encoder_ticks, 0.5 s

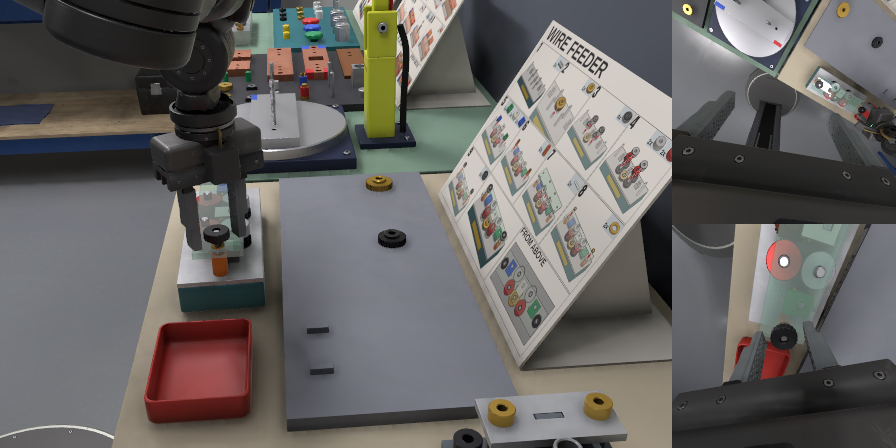R joints 68 62 -88 131 -84 -19 -124, 346 -365 101, 0 -1 -100, 98 20 0, 45. L joints 143 -4 -120 95 -50 49 -167, 457 -10 447, 0 0 -100, 0 -100 0, 110. Torso joints 857. Camera 196 -1110 504, 33 82 -47, 93 -38 -2
2826,2750,1049,3538,1092,1833,641,45,3671,2002,683,3133,1484,2607,152,110,857

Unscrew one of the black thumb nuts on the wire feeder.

2816,2751,1063,3536,1089,1832,1049,45,3671,2002,683,3133,1484,2607,152,110,857
